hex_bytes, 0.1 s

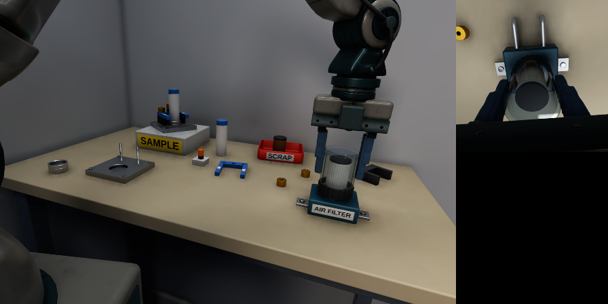R 199 168 433, 0 100 0, 94 0 -33, 55. Camera 1109, 1 32 95, 100 -4 0

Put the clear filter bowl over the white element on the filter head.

8007FF8007FC80CA7296F
